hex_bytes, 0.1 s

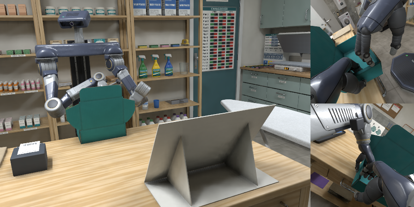R -243 405 1386, 19 98 -9, 40 -16 -90, 50, tips 15 14 124, 21 80 126, 4 79 125, -13 80 122, -27 82 109. L -201 454 1316, -8 98 19, 91 0 41, 4, tips 15 -40 123, 20 -59 124, 5 -60 123, -12 -60 120, -27 -60 109. Base. Camera 1347, -1 25 97, 100 3 0

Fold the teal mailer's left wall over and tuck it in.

7E580B7838128097D17808008008008008008008008008008008008008008008008018027E6800800800FFF7F684D81A8017D880E8007E680D8007E68007F47F280B800800800
